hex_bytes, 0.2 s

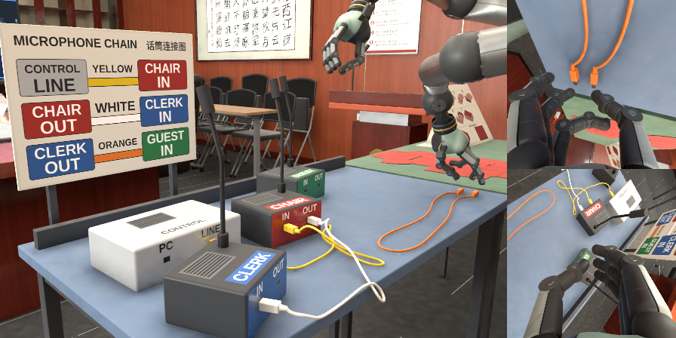R 209 2 1135, -37 83 -42, -89 -44 -7, 4, tips 0 -12 145, 23 10 147, 0 10 147, -23 10 147. L 572 299 1227, 41 89 18, -71 19 68, 24, tips 0 8 144, 23 -63 148, 0 -33 147, -23 19 112. Base. Camera 1135, 0 22 97, 100 0 0

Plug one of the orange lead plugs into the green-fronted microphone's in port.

800800800800800800F6680080080080080080080080080080080080080580680A800800800CFA8008008008007CB7F9800800800800800800800800800
